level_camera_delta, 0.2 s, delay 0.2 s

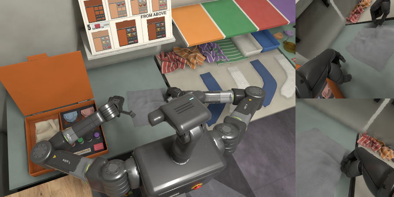R 192 1073 632, -21 98 -4, -29 -3 96, 0, tips 15 39 123, 17 53 125, 7 45 63, -10 43 56, -22 42 51. L -79 1005 522, 1 100 4, -17 4 -98, 30, tips 15 -15 124, 15 -78 125, 6 -43 74, -10 -40 66, -21 -39 59. Base. Camera 1901, 6 86 51, 100 -7 0

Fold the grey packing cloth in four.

R500500500t501509497i501492497m500499501r499499500l500500500 L522524522499484493495t500497500i500503500m500499500r500500500l500501500 B500500500
